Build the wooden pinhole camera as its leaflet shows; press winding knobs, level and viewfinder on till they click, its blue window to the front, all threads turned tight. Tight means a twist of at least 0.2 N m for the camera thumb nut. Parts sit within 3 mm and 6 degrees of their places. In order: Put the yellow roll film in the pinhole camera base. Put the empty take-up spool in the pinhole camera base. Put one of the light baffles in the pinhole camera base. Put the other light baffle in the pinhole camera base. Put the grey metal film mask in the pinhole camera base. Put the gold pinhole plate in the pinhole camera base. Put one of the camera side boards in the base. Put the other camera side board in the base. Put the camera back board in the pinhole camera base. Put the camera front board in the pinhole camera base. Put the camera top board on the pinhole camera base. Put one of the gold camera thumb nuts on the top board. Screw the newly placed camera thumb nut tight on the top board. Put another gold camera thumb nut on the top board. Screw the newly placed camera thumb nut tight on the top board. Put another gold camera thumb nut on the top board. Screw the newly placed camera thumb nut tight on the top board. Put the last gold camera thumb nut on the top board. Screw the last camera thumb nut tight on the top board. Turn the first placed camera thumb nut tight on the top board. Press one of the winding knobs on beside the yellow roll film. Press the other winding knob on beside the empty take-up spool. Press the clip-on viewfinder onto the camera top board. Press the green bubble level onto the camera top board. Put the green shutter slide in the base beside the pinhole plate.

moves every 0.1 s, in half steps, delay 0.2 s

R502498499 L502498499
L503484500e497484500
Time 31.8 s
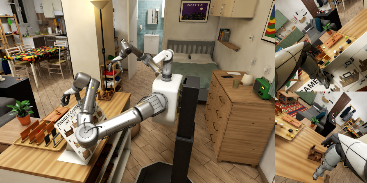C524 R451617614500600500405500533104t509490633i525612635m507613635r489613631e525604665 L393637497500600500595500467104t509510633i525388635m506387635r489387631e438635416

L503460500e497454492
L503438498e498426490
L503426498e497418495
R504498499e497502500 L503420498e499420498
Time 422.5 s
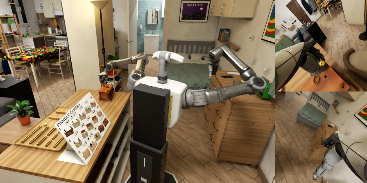C524 R651617587500600500549500587104t509490633i525612635m507613635r489613631e688604505 L409670675500600500590500457014t516464634i527435635m507434635r489453560e508594638

L499502496500540497500t503468486
L499502496500540500500t503468486i496518493e439442479
L499502496500536500500t503468486
L499502496499526498500t503468486
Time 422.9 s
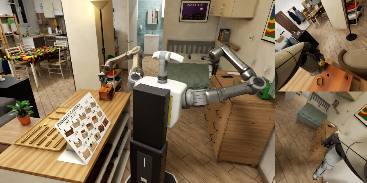C524 R651617587500600500549500587104t509490633i525612635m507613635r489613631e688604505 L409670675500600500575500434014t516464634i527435635m507434635r489453560e497580635

L499502496500518497500t503468486
L500502497502514499500t503468487
L500502497500514500500t503468486
L499502496499516498500t503468486
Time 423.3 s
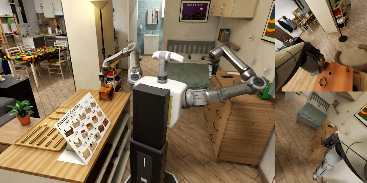C524 R651617587500600500549500587104t509490633i525612635m507613635r489613631e688604505 L409670675500600500562500421014t516464634i527435635m507434635r489453560e489573632

L499502496499522498500t503468486
L499502496500530500500t503468487e459484487
L499502496502532499500t503468487
L498502494500526497500t503468486
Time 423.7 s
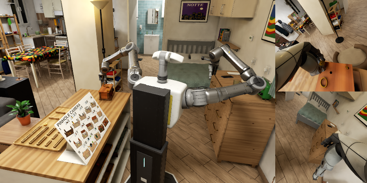C524 R651617587500600500549500587104t509490633i525612635m507613635r489613631e688604505 L409670675500600500553500415014t516464634i527435635m507433635r489453560e485572630

L498502497499518498500t503468486
L498502497500516500500t503468486
L500498497500498500500t503468486
Lt503468486
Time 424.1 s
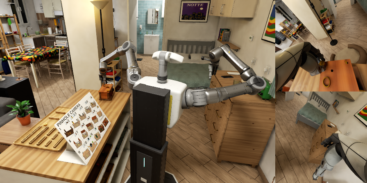C524 R651617587500600500549500587104t509490633i525612635m507613635r489613631e688604505 L409670675500600500538500408014t516464634i526435635m507433635r489453560e479569628

Lt503468486
Lt503468486
Lt503468486
Lt502474490i497514495m499514494
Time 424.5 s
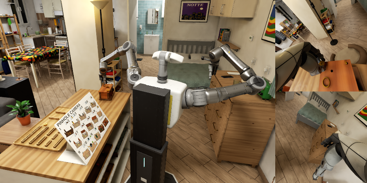C524 R651617587500600500549500587104t509490633i525612635m507613635r489613631e688604505 L409670675500600500539500408014t516464634i526435635m507433635r489453560e480569629

Lt501490497i499505498m500506498
Lt500501500i500499500m501500500
L498496494m500499500
hold
L499496496500494500500t500500499i500500499m500500499
L499496496500484500500t500502499i500499499m500498499
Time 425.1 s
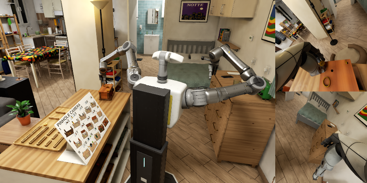C524 R651617587500600500549500587104t509490633i525612635m507613635r489613631e688604505 L409669674500600500539500408019t516466634i527432636m508430636r489453560e480569628

L500496497500464500500t499505500i499495500m500495500r500501503
L502498499500444500500i499495500m499496500r500501505e575534523
L503498498501436502500i499496500m499499500r500501506
L504498499501442502500i500499500m500501500r500501506
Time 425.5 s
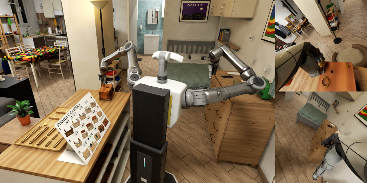C524 R650617587500600500549500587104t509490633i525612635m507613635r489613631e688604505 L408669674501600500555500416026t515470634i526429635m507427635r489454562e484571630

L502498499500462503500i500501500r500502505
L500500500498484501500m500501500r500502504
hold
hold
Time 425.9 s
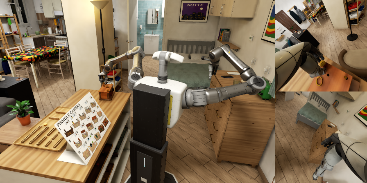C524 R651617588500600500549500587104t509490633i525612635m507613635r489613631e688604505 L409669675500600500579500439029t515472634i526427635m507427635r489456570e499581635

L502496496i500501500m500502500
Lt501496500i500505500m500505500
Lm500505500
Li500505500m500505500
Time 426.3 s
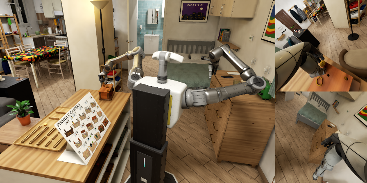C524 R651617587500600500549500587104t509490633i525612635m507613635r489613631e688604505 L409669674500600500580500440027t515472634i526428635m507429635r489457571e500582635

Lt500497501i499500500m500500499
Lt500497501i500499500
Lt501496500
Lt500498499i500502499
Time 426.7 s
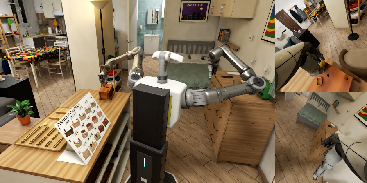C524 R651617587500600500549500587104t509490633i525612635m507613635r489613631e688604505 L409669675500600500580500440020t516467635i525431636m507431635r489457571e500582635

Lt501488496i499508498m500506498r500500499
Lt502480493i498512496m499510496r500500497
Lt502477492i498514496m499511496
L500496497t502476491r500500497
Lt502475490i498514496m500510496r500500497
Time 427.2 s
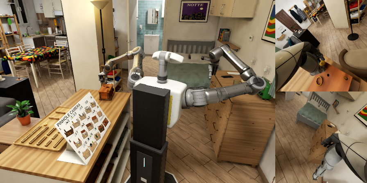C524 R651617587500600500549500587104t509490633i525612635m507613635r489613631e688604505 L409669674500600500580500439016t516464634i526432635m506433634r489457569e500582635

Lt503472489i497515495m500512495r500500497
Lt503469487i497517494m500513494r500499497
L502494499t503468486m500514494r500499497
Lt503468486r500499497
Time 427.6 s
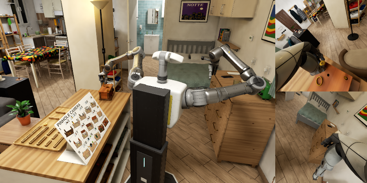C524 R651617587500600500549500587104t509490633i525612635m507613635r489613631e688604505 L409669674500600500580500439015t516464634i525432636m507433634r489457565e500582635

Lt503469486r500499497
Lt503468486
Lt503468486r500499499
L500496497t503469486r500498499
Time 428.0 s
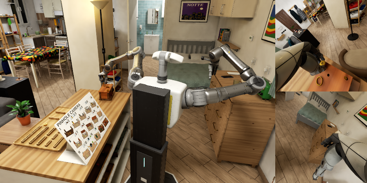C524 R651617587500600500549500587104t509490633i525612635m507613635r489613631e688604505 L409669675500600500580500439015t516464634i526432635m507433635r489455561e500582635

L502500499t503469486
L502502499500508500500t503469486
L502502499500524500500t503469486
L500502497500534500500t503469486e446450482
L499502498500538500500t503469487
L499500498502532499500t503470487i497519493
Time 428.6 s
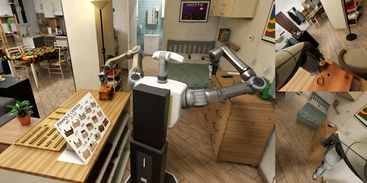C524 R651617587500600500549500587104t509490633i525612635m507613635r489613631e688604505 L409669675499600500575500434015t516463634i526431636m507433634r489453560e498579634

Lt503470487m499512494
L502500499t503469486
Lt503469487
Lt502469487
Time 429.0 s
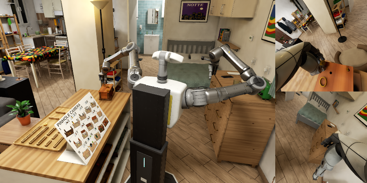C524 R650617587500600500549500587104t509490633i525612635m507613635r489613631e688604505 L409669675499600501560501420014t516463634i525431636m507435634r489453560e488572631

L502500499499510498500t502469487
L502500499499524498500t502469487
L502500499500528500500t502470487
Lt502470487m500511495
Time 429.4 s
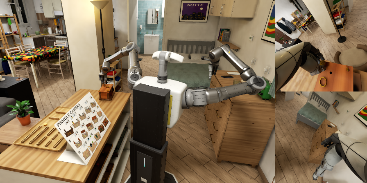C524 R651617587500600500549500587104t509490633i525612635m507613635r489613631e688604505 L409669675500600500559500419014t516463634i525431636m506435634r489453560e487571630

Lt502470487
Lt502470487
Lt502470487
L500500497500510500500t502470487
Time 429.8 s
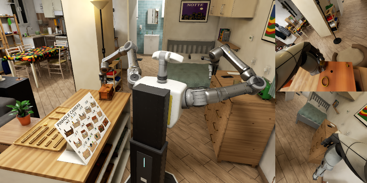C524 R651617587500600500549500587104t509490633i525612635m507613635r489613631e688604505 L409669675499600500549501413014t516463634i525431636m506435634r489453560e483570629

L500500497500526500500t502470487e469492490
L500500497499528498500t501470487
Lt501470487
L502498499500506500500t501470487
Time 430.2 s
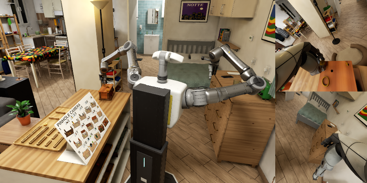C524 R651617587500600500549500587104t509490633i525612635m507613635r489613631e688604505 L409670675499600500542500409014t516463634i525431636m506435634r489453560e481569628

L502498499t501470487m500510496
Lt501470487
Lt501470487
L502500499500510500500t501470487
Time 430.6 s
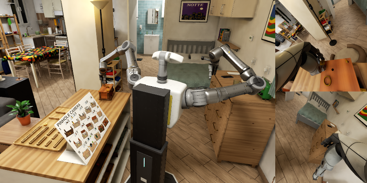C524 R651617587500600500549500587104t509490633i525612635m507613635r489613631e688605505 L409670675499600500536500407014t516463634i525430636m506436634r489453560e478568628

L502500499500524500500t501470487
L502500499500528500500t501470487
Lt501470487i497521492m500507496
L503498498499506498500t500471487
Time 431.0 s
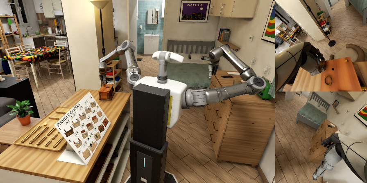C524 R651617587500600500549500587104t509490633i525612635m507613635r489613631e688604505 L409670675499600500529500404013t516463634i525430636m506437634r489453560e476568627

Lt500471487m500505497
Lt500471487
L502498496t500471487
L500498497t500471487i497522492
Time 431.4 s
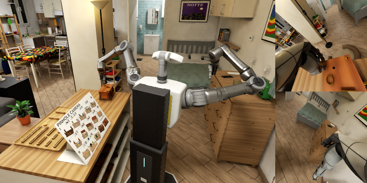C524 R650617587500600500549500587104t509490633i525612635m507613635r489613631e688605505 L409670675500600500522500402012t517462633i525430636m506438633r489453560e474568627

Lt500471487
Lt499471488
Lt499471488
Lt499471488
Lt499471488
Lt499471487m500505498
Lt499471487
Lt499479492i498516495m500504498
Lt499494498i500505499m500501499
Lt500501500i500499500m500499500
hold
Li499499500m500499500
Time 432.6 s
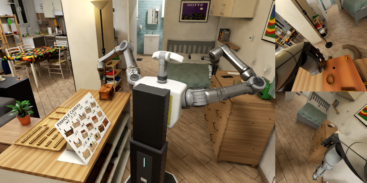C524 R651617587500600500549500587104t509490633i525612635m507613635r489613631e688604505 L409670675500600500522500403014t516463634i526429636m506438633r489453560e474568627

Lt500501500m500498500
Lt500503500i500497500m500496500
Lt499509500i500494499m500490501r500502504
Lm501488502r500501505
Li500498500r500501506
L500492497i500502500m501498501r500501506
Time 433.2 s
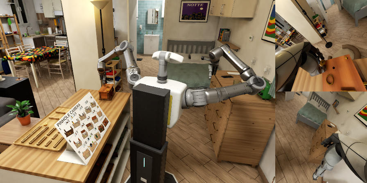C524 R651617587500600500549500587104t509490633i525612635m507613635r489613631e688604505 L409670675500600500522500402023t516468634i525425636m506432633r489454561e474568627

L500476497i500503500
L502460496i500503500r500502504
L502452496
L502456496
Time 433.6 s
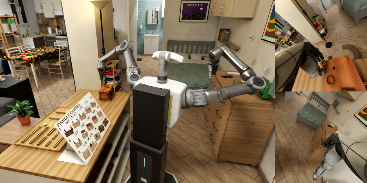C524 R651617587500600500549500587104t509490633i525612635m507613635r489613631e688604505 L409668675500600500522500402033t515473634i525424635m507425635r489455569e475567626

L500472497
L500488497
hold
hold
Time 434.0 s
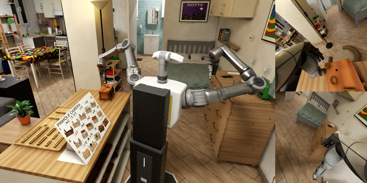C524 R651617587500600500549500587104t509490633i525612635m507613635r489613631e688604505 L410660675500600500522500402032t515473634i525426635m507425635r489457571e478564625

hold
hold
Le512514511
Le531538527
Le546562541
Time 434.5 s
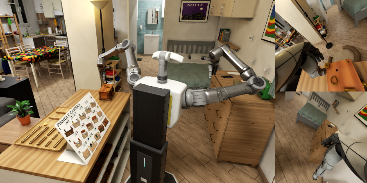C524 R651617587500600500549500587104t509490633i525612635m507613635r489613631e688604505 L409660675500600500522500402032t515473634i525426635m507425635r489457571e478564625

Le548576544
Le544582542
Le539588539
Le533590533
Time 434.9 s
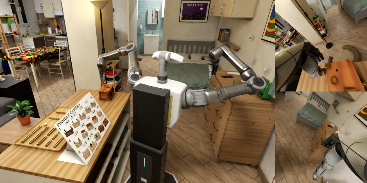C524 R651617587500600500549500587104t509490633i525612635m507613635r489613631e688604505 L409660675500600499522499402032t515473634i525426635m507425635r489457571e485574632

L499500496502500499500e524576524
Le512546514
hold
hold
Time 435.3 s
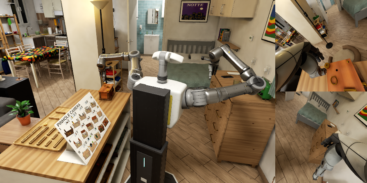C524 R651617587500600500549500587104t509490633i525612635m507613635r489613631e688605505 L409660675500600500522500402032t515473634i525426635m507425635r489457571e492591638

L500498493500498500500t500501500
L495498472500490500500
L488498445500480500500t500495499i500503499m500502499r500500499
L482496418500470500500t500500501i500501500m500501500r500499500
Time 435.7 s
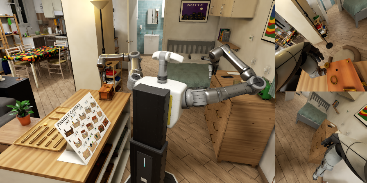C524 R651617587500600500549500587104t509490633i525612635m507613635r489613631e688604505 L409660674500600500523500403032t515474634i525426635m507425635r489457571e492593639

L477496401500464500500t500499500e508490497
L477498394500462500500t500493498i500504499m500504499r500500499e505488497
L477500394500462500500t500499500i501500500m500500501r500500501
L476500395499462498500i500499501m500499501
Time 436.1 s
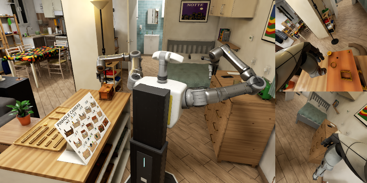C524 R651617587500600500549500587104t509490633i525612635m507613635r489613631e688604505 L405660657500600501544500410029t515472634i525427635m507426635r489456571e494591638

L476498395499462498500t499504501i500497501r500500501
L476498395497462500500
L477498394498462501500e483500500
L477500394498462501500e477498499
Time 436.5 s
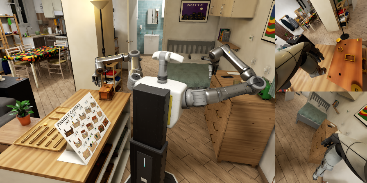C524 R651617587500600500549500587104t509490633i525612635m507613635r489613631e688604505 L401660636500600501566501425029t515472634i526427636m507427636r489456572e492590638

L477500394499462498500
L476500395499462498500
L476500395497462500500
L476500395498460501500
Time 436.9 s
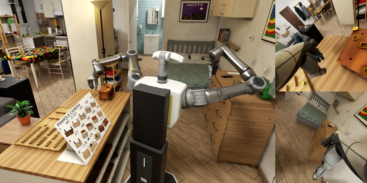C524 R651617587500600500549500587104t509490633i525612635m507613635r489613631e688604505 L396660615500600501584500445030t515472634i526426636m507426636r489456572e486589638

L477498397498460501500
L477498394500462500500
L478502396499462498500
L477514401499464498500
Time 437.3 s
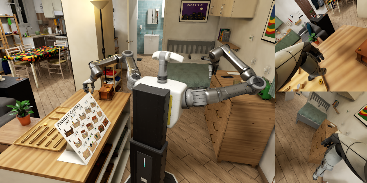C524 R651617587500600500549500587104t509490633i525612635m507613635r489613631e688604505 L391660594500600501596500470030t515472634i526426636m507426636r489456572e476590637

L480528412498468501500
L485548437498478501500
L494564463498486501500
L497570485
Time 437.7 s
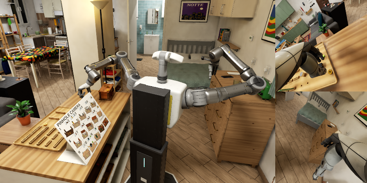C524 R651617587500600500549500587104t509490633i525612635m507613635r489613631e688604505 L386664575500600501600500494030t515472634i526426636m507426636r489456572e462592633

L501570494
L502566499
L500558497500500500500
L500536497
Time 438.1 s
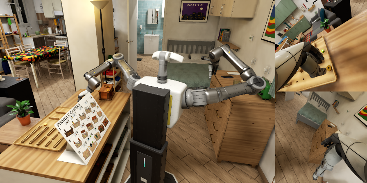C524 R651617587500600500549500587104t509490633i525612635m507613635r489613631e688605505 L386679573500600500600500498030t515472634i526426636m507426636r489456572e455597632

L500512497
hold
hold
L502512499500496500500
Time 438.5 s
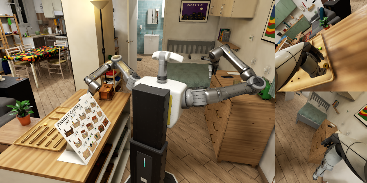C524 R650617587500600500549500587104t509490633i525612635m507613635r489613631e688604505 L386686573500600500600500498030t515472634i526426636m507426636r489456572e453600632

L502526499500492500500
L500534497
L500532497e491510497
L500520497
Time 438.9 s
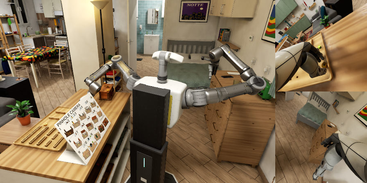C524 R651617587500600500549500587104t509490633i525612635m507613635r489613631e688604505 L386689573500600500600500501030t515472634i526426636m507426636r489456572e453601632

hold
hold
hold
Lt501497501i500504500m500504500
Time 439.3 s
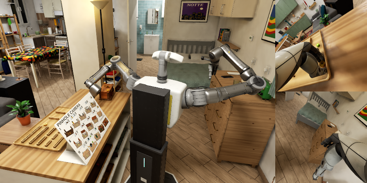C524 R650617587500600500549500587104t509490633i525612635m507613635r489613631e688604505 L386693573500600500600500501030t515472634i526426636m507426636r489456572e451602631

Lt501495501i500506500m500506500
Lt501495500i500506500m500506500
Lt501494500i500506500m500506500
Lt500498500i500506500m500501500
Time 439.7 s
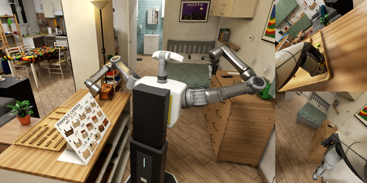C524 R651617587500600500549500587104t509490633i525612635m507613635r489613631e688604505 L386693573500600500600500501022t515469635i526431636m507431636r489456572e451602631

Lt500498499i500502499m500502499
Lt501491497i499503498m499505497r500500499
Lt502484496i499505498m499508497r500500497
L499488498t502483495i499507498r500500497
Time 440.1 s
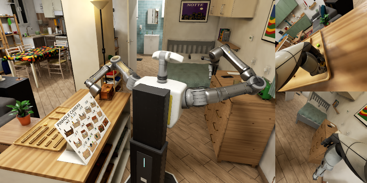C524 R651617587500600500549500587104t509490633i525612635m507613635r489613631e688604505 L386693573500600500600500501019t515468635i526434636m507433636r489456571e451602631

L500466497t501484495m500508497r500500497
L500440497t501486496r500500497
L500420497t501486496r500500497
L500406497t501484495i498508497m500510496r500500497
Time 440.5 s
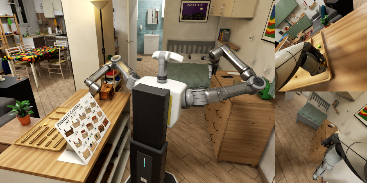C524 R650617587500600500549500587104t509490633i525612635m507613635r489613631e688604505 L386688573500600500600500501016t516466634i526434635m507433636r489456568e452601631

L500400497t501483495i498509497r500499497
L500406497t501483495r500499497
L500420497t501483495r500499497
L499444498t501483495
